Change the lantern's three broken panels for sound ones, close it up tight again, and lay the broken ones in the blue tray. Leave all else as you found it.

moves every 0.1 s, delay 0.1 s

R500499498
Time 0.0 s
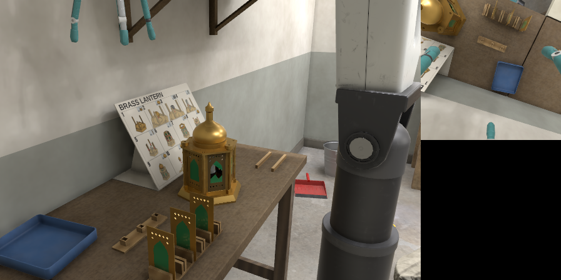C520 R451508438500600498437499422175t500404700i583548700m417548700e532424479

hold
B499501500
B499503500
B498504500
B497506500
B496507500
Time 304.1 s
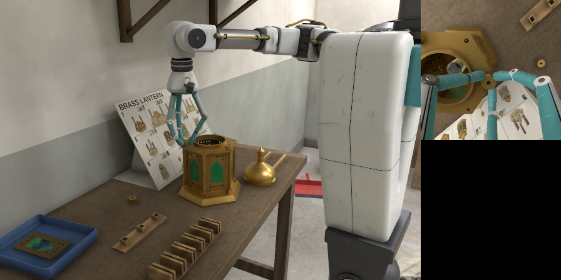C520 R482583483498600499405498531017t500483699i510504699m487510699e571515500

R501499501500576500500
R502499501500576500500
R502499501500576500500e501498500
R503499500500576500500i485496495m512483494
R503499499500577500500
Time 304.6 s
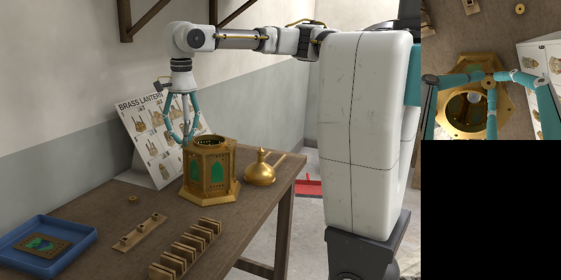C520 R481583483498600501486498599017t500483699i510505699m486510699e571515500

R504499499500577500500
R503499498500563500500e501498500
R503499498500539500500
hold
hold
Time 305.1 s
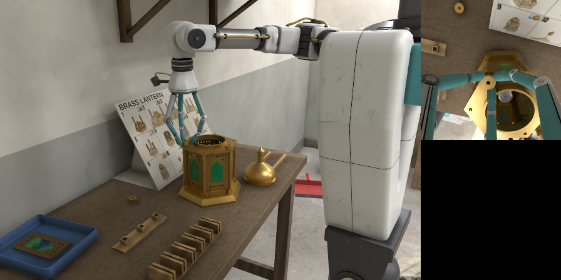C520 R481583483500600502574498568017t500482699i510504699m486509699e572514500

hold
hold
R501498496500498500500t500509497i490498496m510488495
R501498496500492500500t500503499i496499499m503496499
R501497496500471500500t500499500i501500500m499500500
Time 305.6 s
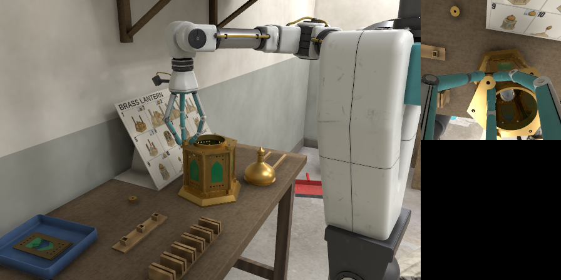C520 R481583483500600503576499565018t500482699i510505699m486509699e572513500

R501496496500449499500t500499500i501500500m499501500
R501495496500432499500t500498500i501500500m498501500
R500496497500426500500t500498500i500500499m498502500e500500500
R500497498499425500500t500498500i500499499
R501498498500425500500i499499499
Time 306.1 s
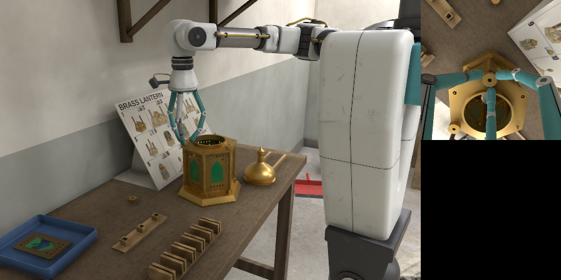C520 R482582483498600502507498600025t500479699i514507700m483511699e571514500

R501498498500425500500t500501500i499498499
R501499498500424500500t500502500e500501500
R501499498500424500500i498496499
R501499498500424500500i498497499
R501499498500424500500i498496499
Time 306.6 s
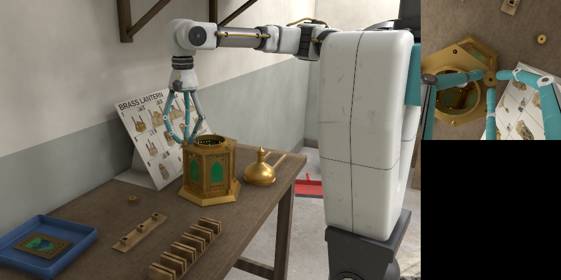C520 R482581484498600499414498551025t500480699i514509699m483511699e572514500

R501500498500424500500i498495498e500501500
R501499498501425500500i497495498
R500498499501425500500
R501499499501425500500i496495499
R500499499500424500500e500502500
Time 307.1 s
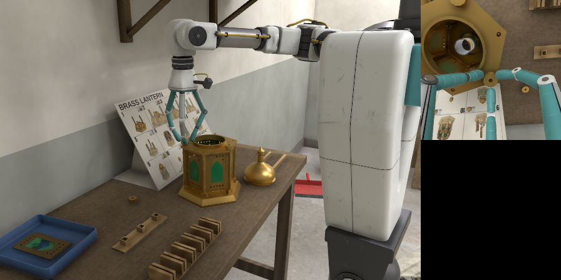C520 R482581484500600498415499447024t500480699i514506698m483511699e572515500

R500499499500424500500
R500499500500424500500
R500499500501424500500i497496499
R500499500501425500500e500501500
R500499500501425500500
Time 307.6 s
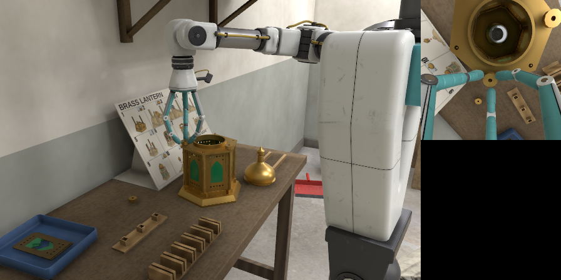C520 R480581484502600499510498401024t500480699i513508699m483511699e571516500

R500499499500425500500i497495499
R500500499500424500500e500501500
R499502499500424500500i498494499
R499502499500424501500
R499503498500428501500
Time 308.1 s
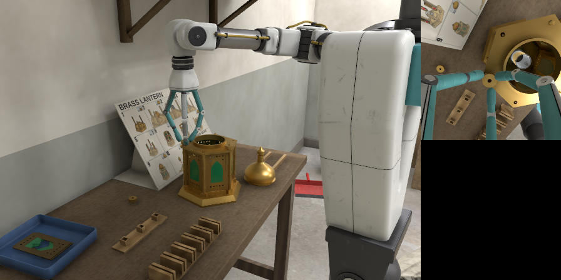C520 R481582483502600501593498464024t500480699i513507699m483511699e571516500

R499502498500449500500e501501500
R499500497500472500500
Ri497498499
R500499497
Ri496498499
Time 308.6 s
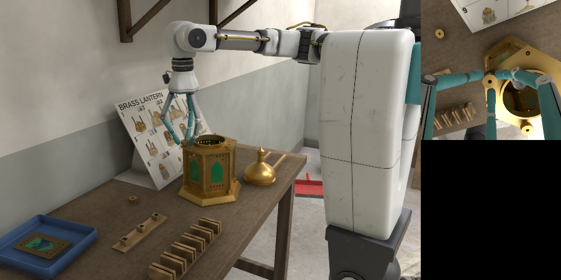C520 R481583482501600502598499520024t500480699i514505699m483511699e571517500

R500499498i496498498
Rt500504500i498501500m503497500
Ri499502500
Rt500504500m503497500
Rt500501499i496499499m502499499
Rt500505498i490495497m507496497
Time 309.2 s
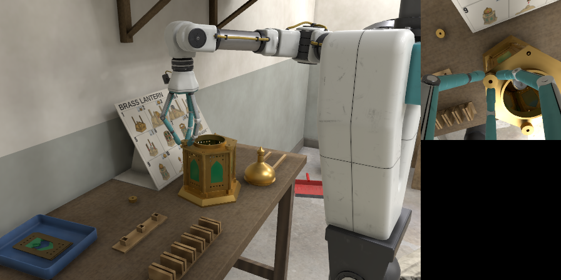C520 R481583482501600502598499520022t500482699i514508700m485509699e571517500

Rt500508497i487492495m511494496
R501499498500514500500
R501499498500537500500
R501498498500559500500i488494496m509495497
R501498498500571500500e503499501
R501498498500575500500
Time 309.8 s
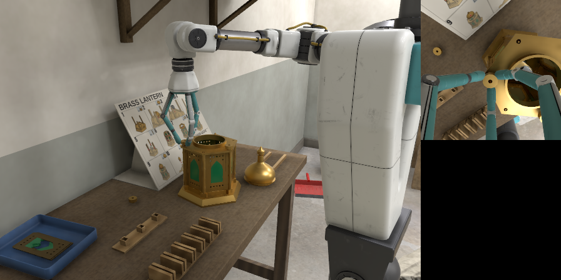C520 R480583483502600501597499476020t500483699i514506699m486509699e571517500

R501499497500576500500t500509498i486494495m510493497
R501499497500576499500t500508498i488496496m508494497e501499500
R500499496500576500500t500509497i486498495m509491496
R499499496500576500500t500510497i485499495m511489495
R499499497500576500500t500511497i483498495m512488495e500499500
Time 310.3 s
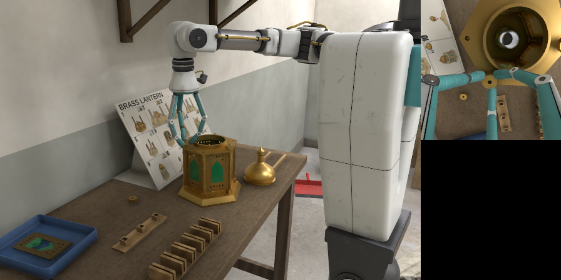C520 R481583484502600499522499402018t500483699i513503699m487510699e572516500

R499499497500576500500i483498495
R498499497500576500500
R498498498500576500500i484498495m513488494
R499499498500576500500e501499500
R499499499500576500500
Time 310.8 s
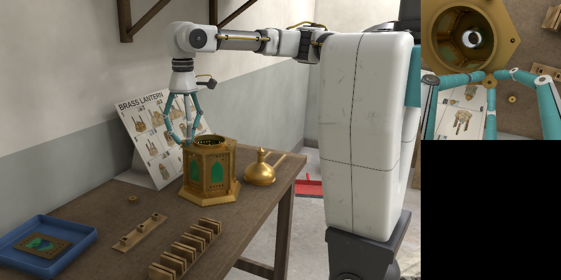C520 R481583484500600498423499437018t500483699i512504699m486509699e571516500

R499499499500576500500
R499499499500577500500i484498495m513487494e500499500
R499499500500577500500
R500499500500576500500
R500499500500576500500e504499501
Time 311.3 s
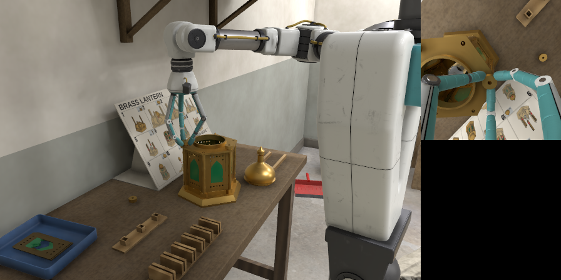C520 R482583483498600499409499542018t500484699i512505699m485509699e571516500

R501499500500576500500
R501499500500576500500
R501499500500576500500e502498500
R502499499500576500500
R502499499500577500500
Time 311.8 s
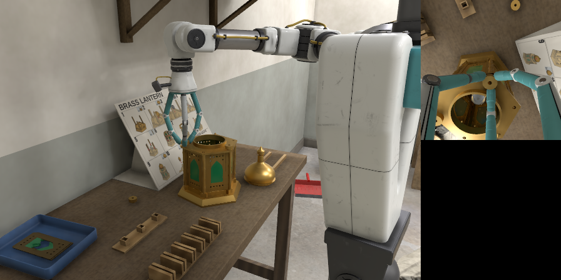C520 R482583482498600501497499600018t500484699i512505699m485509699e571515500

R502499498500577500500i483498494m512486494
R502500498500563500500
R502500498500539500500i482499494m510484495e501498500
hold
Rm514487494
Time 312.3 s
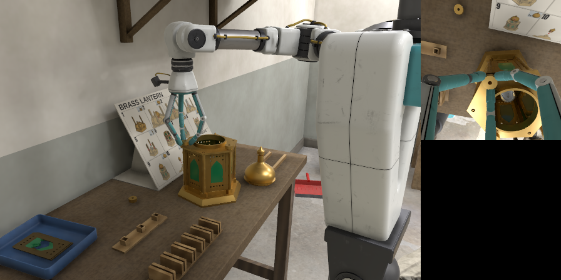C520 R481583483500600502575499566018t500484699i511506699m484508699e571515500

hold
Ri484496495m515488494
R501498498500500500500
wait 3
R500499498500500500500i485496494m515489494
hold
hold
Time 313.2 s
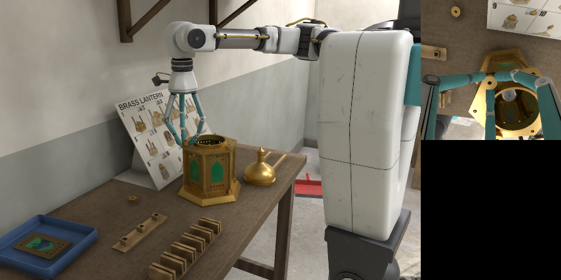C520 R481583483500600502577499563018t500484699i511506699m484508699e571514500

R501498498
Rt500509497i486496495m515490494
R501498498500498500500t500504499i493498498m507495498
R502498497501496500500t500500499i500501500m499500500
R502497496501480500500t500499500i501501500m499500500
R502496496501458500500t500499500i501501500m498501500
R502496497500438500500t500499500i501501499m498501500
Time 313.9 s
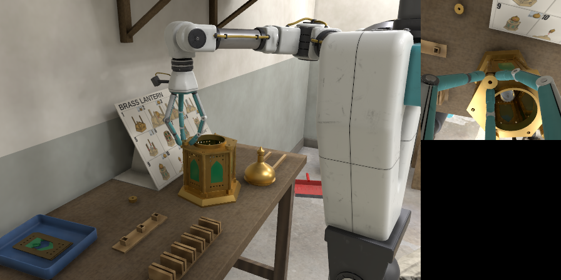C520 R481583482500600502569499572022t500482699i514508700m483509699e571514500

R501496498500428500500t500498500i500500499e501499500
R500497498500425500500
R500498498500424500500t500499500
R500499499500424500500i499498499m498502500
R501499499500424500500t500501500m500501500e500501500
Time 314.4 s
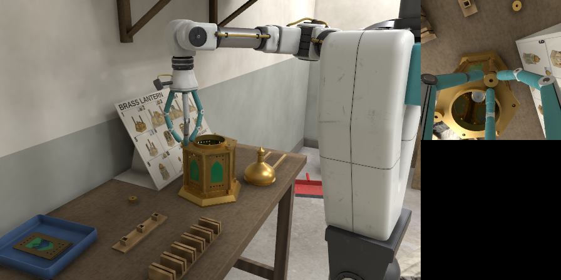C520 R482582483498600501472499596026t500480699i515509699m481510699e572514500

R501499499500425500500m501500500
R500498498500425500500
R500498498500424500500i498499500m501499500
R500499499500424500500e500502500
R500499499501424500500i498498500
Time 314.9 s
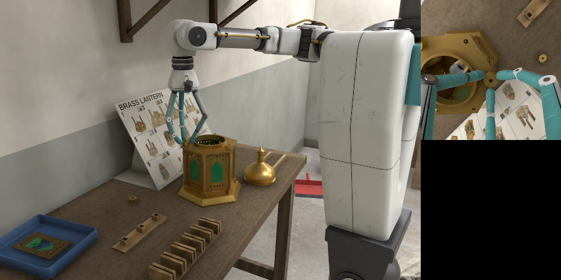C520 R482582484498600498402499518025t500481699i515508699m482510699e572515500

R500498499501424500500
R500499498501424500500e500501500
R501499499500424500500
R501499499500425500500
R500499499500425500500
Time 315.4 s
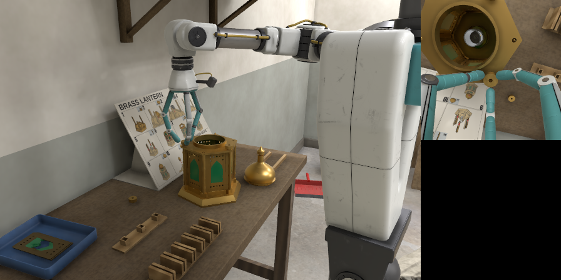C520 R481582484500600498440499420024t500481699i514508699m482510699e571516500

R500499499500424500500e500501500
R500499499500424500500
R500499499500424500500
R500499498501424500500e500501500
R500500499501424500500
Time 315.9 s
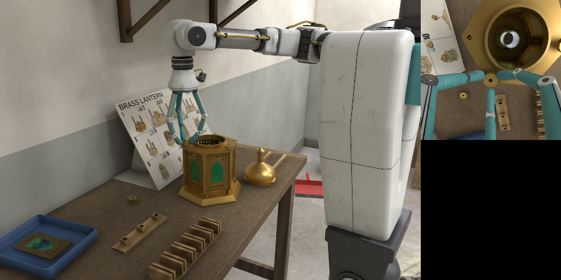C520 R480582484502600499544498410025t500481699i514509699m482510699e571516500

R500501498500424500500
R500502498500424500500e501502500
R500502498500425500500
R500501498500440501500
R500500498500464500500i498498499
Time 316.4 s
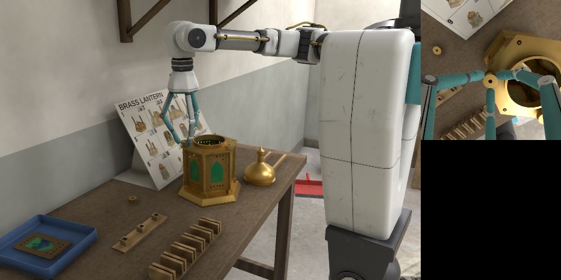C520 R481583482502600502600498499024t500481699i514508699m482510699e571517500

hold
R500499499500496500500
hold
hold
Rt500502500i501500500m503499500
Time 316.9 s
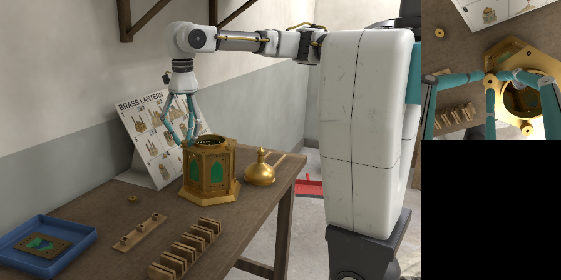C520 R481583482501600502598498520024t500481699i514508699m482510699e571517500

Rt500503501m504499501
R500499498500505500500t500503501i501501501
R500499498500527500500t500498500i501500501m504498500
R501499498500550500500t500502499i499499500m503498499e503499501
R501499499500567500500t500507498i493496498m507495497
R501498499500574500500t500512497i488493495m512493495
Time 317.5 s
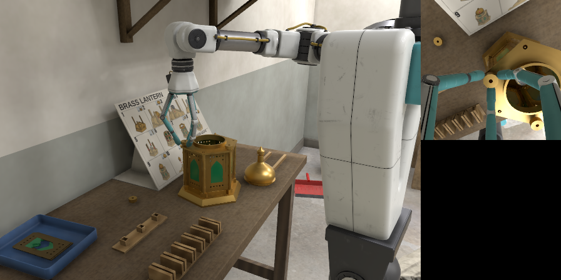C520 R481583482501600501600499495022t500481699i516509700m486509700e571517500

R501498498500576500500t500512497i486494495m513492495e501499500
R501498497500576500500t500511496i486497495m514489494
R501498497500576499500t500511496i484501496m513487494
R501499497500576499500t500512496i483505496m513484493e501499500
R500499497500576499500i483506496
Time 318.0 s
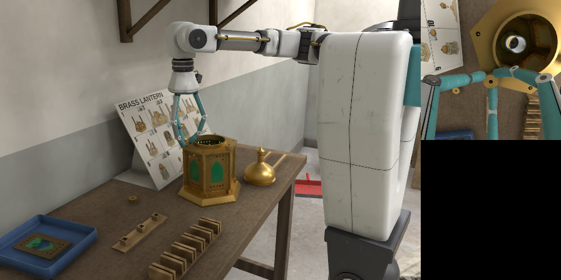C520 R480583484502600499542499409018t500484699i515501698m488510699e572517500

R499498497500576500500i484502496m513487494
R499498497500577500500e500499500
R498498497500577500500i486499496m516490494
R498498497500576500500
R498499498500576500500
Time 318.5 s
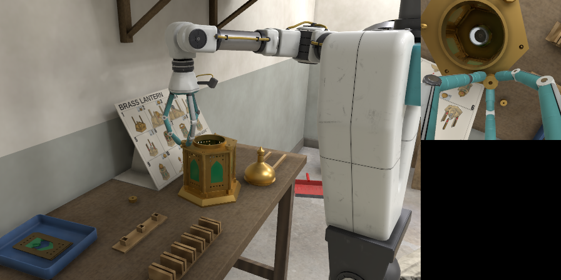C520 R482583484501600498437499422018t500485699i512507699m484508700e571516500

R498499498500576500500e501498500
R498499498500576500500
R498498499501576500500
R499499499501576500500
R499498500500576500500t500511496i486500495m517489493e501499500
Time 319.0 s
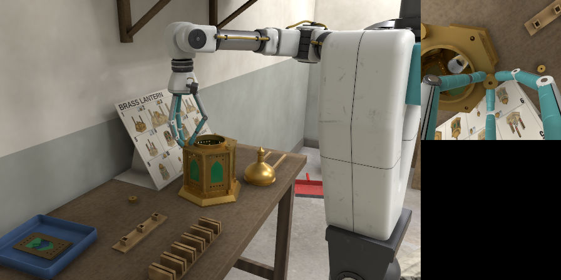C520 R482583483499600498402499522018t500485699i512507699m485508700e571516500

R499498500500577501500
R500498500500577501500
R500499500501576500500e504499501
R501499500500576500500t500510497i486500496
R501499500500576500500
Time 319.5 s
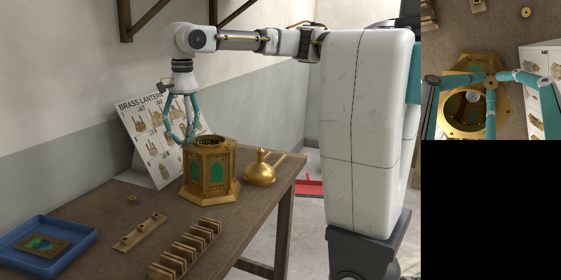C520 R482583482498600501477499597018t500486698i512508698m485509700e571516500

R502498500500576500500e501499500
R502498499500571500500i485502496m513483493
R502498499500550500500i485504497m510481494
Rm505476494
R502498497t500512496i489502497
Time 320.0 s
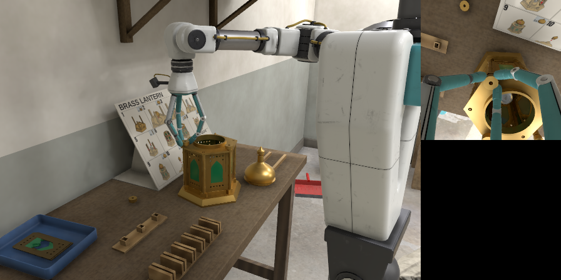C520 R481583482499600502571499571017t500485699i512507698m495515698e572515500

hold
Ri496495498m501478495
Rt500513496i497495499m502481496
R500498496500499499500t500506498i498498499m502493498
R500497496500497499500t500500499i499501500m499500500
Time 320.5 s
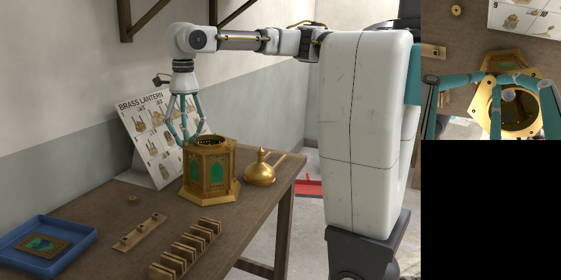C520 R481583483499600502576499565016t500483699i508511698m497513697e572516500

R500496496500481500500t500499500i500501500m498500500
R500495497500457500500t500498500i500501499m497501500e500498500
R501494497500437500500t500498501i501501500m497501500e501497500
R501494497501427500500t500497500i503501500m496501500
R500496498500424500500i503500500
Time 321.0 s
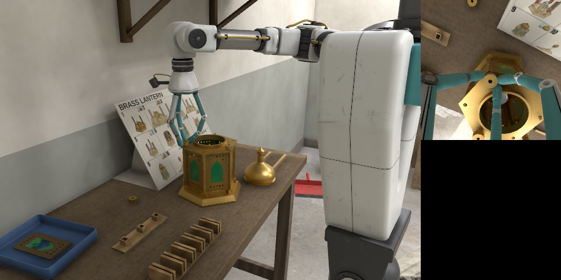C520 R482583482499600501546499589022t500481699i509514698m494516698e571515500

R500498498500424500500t500499500
R500498499500423500500t500501500e501502500
R500498499500423500500i501499500m496499500
R501498499500423500500i501499500
R501499498500424500500i502499500m496499500e503502501
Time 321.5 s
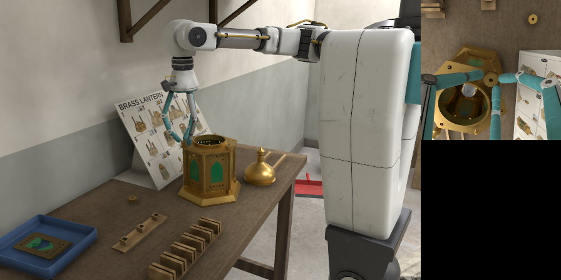C520 R483582483498600500440499580025t500480699i512514698m491516698e571515500

R501499499500424500500t500499500i503499501m495498501
R500499499500423500500i504498501m495497501
R500497499500423500500i504498501m495497501e501500500
R500498498500423500500
R500499498501423500500
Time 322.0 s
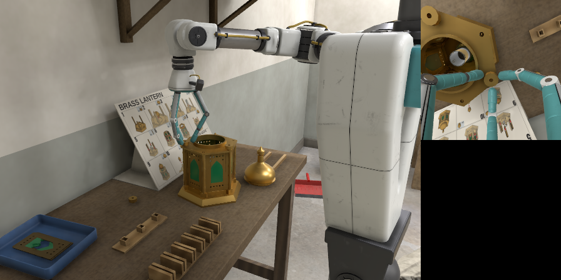C520 R482582484499600498402499481027t500480699i517511699m484512699e571516500

R500500498500423500500e500502500
R500500499500423500500
R500499499500424500500
R500498498500424500500e501501500
R500499498500423500500
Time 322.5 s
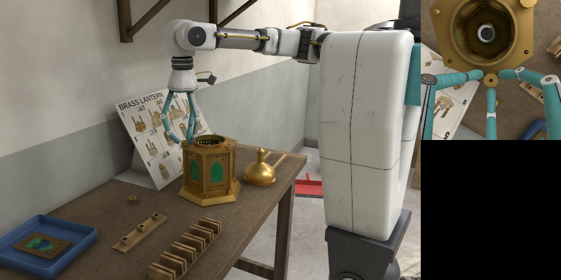C520 R481582484501600498474498403029t500479699i518511699m482511699e571517500

R500499498500423500500
R501501498500423501500e504502501
R500502498500424501500
R501502499500424501500
R501502499501439500500i503500501
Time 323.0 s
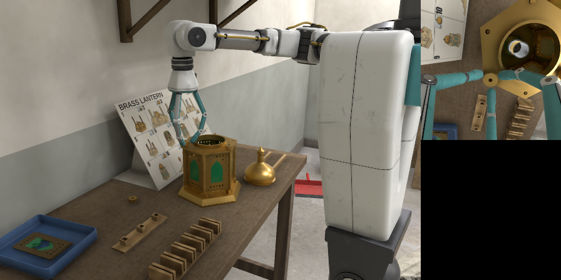C520 R480582483502600500576498435028t500479699i516511699m482511699e571517500

R501501499501463500500
R500500499500484500500i504501501
Ri503502501
hold
Ri502502501
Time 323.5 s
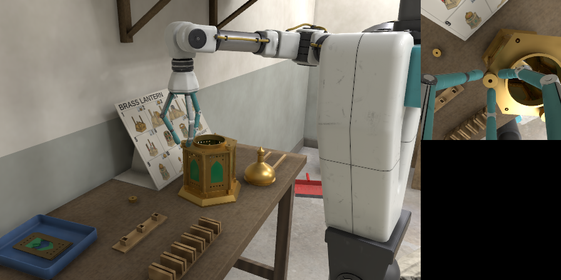C520 R480583482502600501599498484029t500479699i518510699m482511699e571518500

Rt500502500i498500500m501498500
Rt500504500i496498500m503497500
Ri495498500
Rt500504500i496498500m503498500
Rt500499500i496498500m503498500
Rt500499500i499499499m500501500
Rt500506498i491495497m508496498
Rt500513496i484491493m515491494
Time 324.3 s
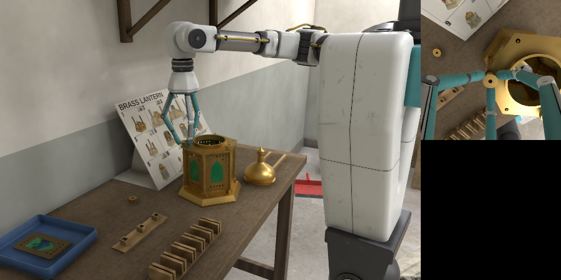C520 R481583482502600501599498484021t500482699i514508699m485509699e571518500

R500499498501505500500t500517494i478488491m520488491
R500498498501525500500e501497500
R500498498500547500500t500515495i480488492
R500498498500563500500m518488492
R501498498500570500500e501499500
R501498498500571500500i477494492m514484493
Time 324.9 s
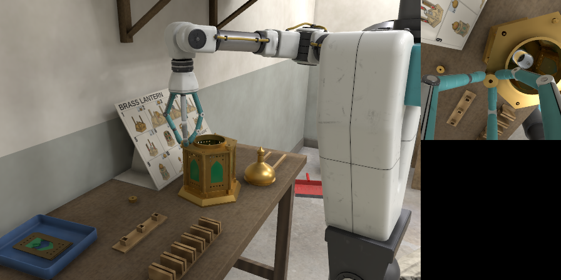C520 R480583483502600500583498445018t500484698i515504699m489510698e571518500

R501499499500483500500i474499491m511481493
R500498498t500515495i475504492m508476493
Ri477507494m508474493
Ri480503494
Ri484498494
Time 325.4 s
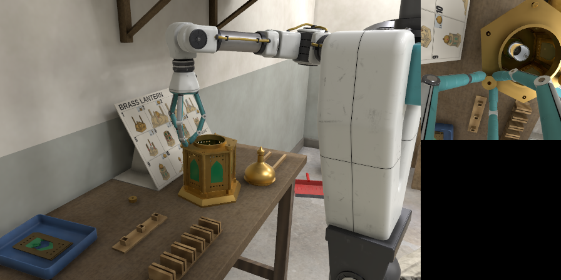C520 R481583484502600500575498434016t500484698i509505698m487511699e572518500

Rt500509497i491498497m511488495
Rt500501500i499499500m503499500
Rt500499500i502500500m501501500
Rt500498500i502500500m500501500
Ri501500499m498501499
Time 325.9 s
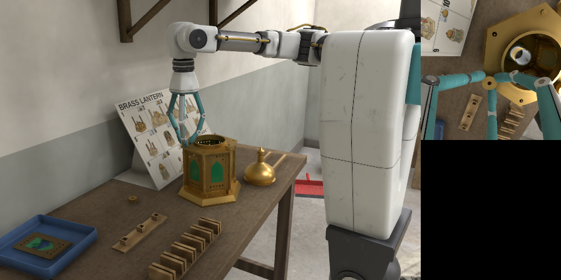C520 R480583483502600500579498439019t500483699i510507699m485512700e571518500

Rt500498500i500500499m497501500
Rm499500500
Rt500499500i498501499
R500498498t500501500
R499497497500497500500
R498495496501491501500i498501499
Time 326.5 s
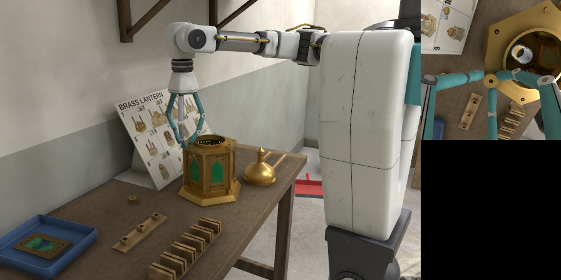C520 R480583483502600500580498440023t500481699i513507698m484512699e571518500

R498494496501479501500i497501499
R498494496501468500500i496500499
R499496497500461500500
R499497498500463500500i496495498e499498500
R499497499500475500500i497492498
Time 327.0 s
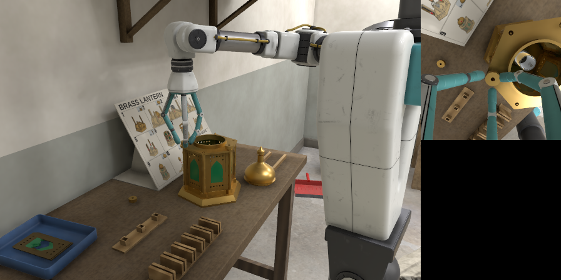C520 R479583481501600501594499467025t500482699i512514699m484512699e571519500

Ri497491498
Ri498491498
Ri499490498
Ri500489497
Rt500499501i505488499m500498500
Rt500503501i506491501m503496500
